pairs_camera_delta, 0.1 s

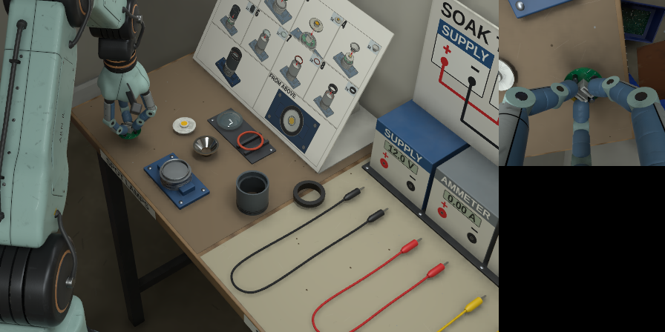R -232 -83 1602, 0 68 73, -99 -12 10, 13, tips 0 -13 145, 14 8 146, -14 7 146. Base. Camera 1169, 0 -68 -73

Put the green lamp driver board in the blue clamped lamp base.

position x=+16 y=+8 z=-19 rotation rx=+0.0 ry=+3.7 rz=+4.0 grip=-13 thumb thumb_x=+0 thumb_y=+5 thumb_z=-2 index index_x=-11 index_y=-5 index_z=-5 middle middle_x=+11 middle_y=-4 middle_z=-5 | base forward=+0 left=+0 turn_left=+0.0
